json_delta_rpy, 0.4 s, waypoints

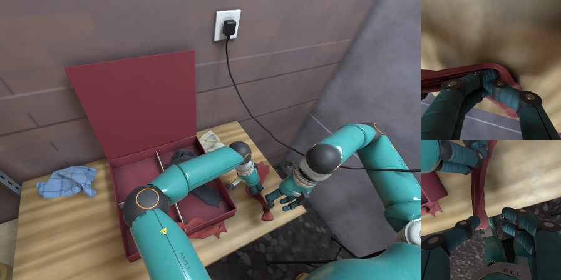R 352 -74 849, 1 14 -99, -31 -94 -13, 30, tips 0 -24 146, 12 23 147, -12 23 147. L 461 -78 758, -17 -37 -91, 98 7 -21, 0, tips 0 -3 141, 12 2 143, -12 1 143. Base. Camera 224 278 1447, 56 -34 -75, -43 -90 8

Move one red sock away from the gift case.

{"right": {"position": {"x": -0.6, "y": 3.1, "z": 16.4}, "rotation": {"roll": 0.6, "pitch": 0.2, "yaw": 0.6}, "grip": 0.22, "thumb": {"thumb_x": 0.0, "thumb_y": 2.0, "thumb_z": -2.0}, "index": {"index_x": 0.0, "index_y": -0.3, "index_z": 0.3}, "middle": {"middle_x": 0.0, "middle_y": -0.4, "middle_z": 0.1}}, "left": {"position": {"x": 2.6, "y": 0.8, "z": -6.4}, "rotation": {"roll": 0.0, "pitch": -0.3, "yaw": 0.0}, "thumb": {"thumb_x": 0.0, "thumb_y": -20.6, "thumb_z": -15.7}, "index": {"index_x": 0.0, "index_y": 18.6, "index_z": -10.7}, "middle": {"middle_x": 0.0, "middle_y": 17.1, "middle_z": -10.1}}}
